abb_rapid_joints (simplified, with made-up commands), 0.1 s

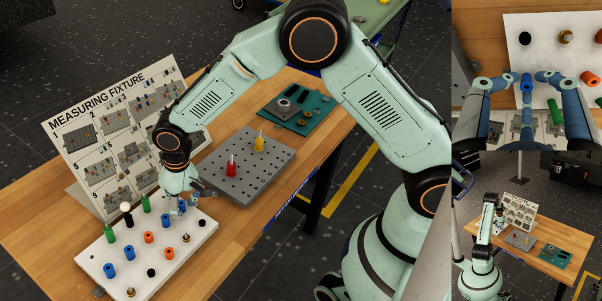R joints -26 35 99 -6 39 -29, 449 230 885, 0 0 -100, 51 86 0, 33, tips 0 -24 146, 21 12 146, -21 13 146. Torso joints 281. Base. Camera 4 610 1619, 45 -57 -69, -78 -63 1
MoveAbsJ [-26.3,35.0,99.0,-5.5,39.4,-28.7], v10, fine, tool0;
g_MoveTo 32.7;
Set_thumb [0.0,-23.7,146.2];
Set_index [21.3,12.3,146.3];
Set_middle [-21.2,13.0,146.1];
Set_torso [280.5];
Set_base [0.0,0.0,0.0];

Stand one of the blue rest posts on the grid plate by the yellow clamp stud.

MoveAbsJ [-26.2,34.9,99.2,-5.5,39.1,-28.7], v10, fine, tool0;
g_MoveTo 26.5;
Set_thumb [0.0,-19.7,146.2];
Set_index [17.3,10.3,146.3];
Set_middle [-18.2,11.0,146.1];
Set_base [0.0,0.1,0.0];
